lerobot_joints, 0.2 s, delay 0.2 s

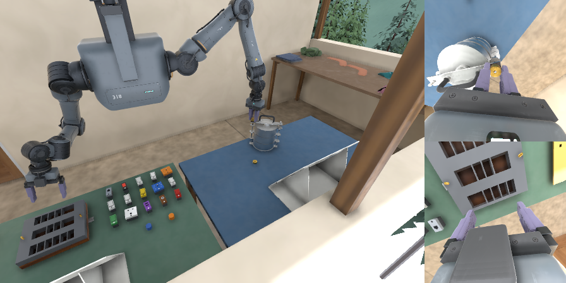R joints -33 16 13 139 51 -103 -51, 249 -427 150, 17 -18 -97, -1 -98 18, 94. L joints 7 130 -86 120 -11 10 -147, 73 618 190, 0 0 -100, -85 -53 0, 24. Torso joints 508. Base. Camera 1008 37 835, -76 26 -60, 34 94 -3
{"right_j1.pos": -32.8, "right_j2.pos": 15.6, "right_j3.pos": 12.6, "right_j4.pos": 138.9, "right_j5.pos": 51.3, "right_j6.pos": -102.5, "right_j7.pos": -50.6, "right_grip.pos": 100, "left_j1.pos": 7.1, "left_j2.pos": 130.0, "left_j3.pos": -85.5, "left_j4.pos": 120.1, "left_j5.pos": -10.6, "left_j6.pos": 10.4, "left_j7.pos": -147.1, "left_grip.pos": 26, "t1.pos": 507.7, "forward.pos": 0.0, "left.pos": 0.0, "turn_left.pos": 0.0}

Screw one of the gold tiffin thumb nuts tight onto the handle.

{"right_j1.pos": -32.8, "right_j2.pos": 15.7, "right_j3.pos": 12.6, "right_j4.pos": 139.0, "right_j5.pos": 51.3, "right_j6.pos": -102.6, "right_j7.pos": -50.6, "right_grip.pos": 100, "left_j1.pos": 9.2, "left_j2.pos": 130.0, "left_j3.pos": -86.3, "left_j4.pos": 120.2, "left_j5.pos": -12.0, "left_j6.pos": 10.1, "left_j7.pos": -140.5, "left_grip.pos": 42, "t1.pos": 507.2, "forward.pos": 0.1, "left.pos": 0.1, "turn_left.pos": 0.0}
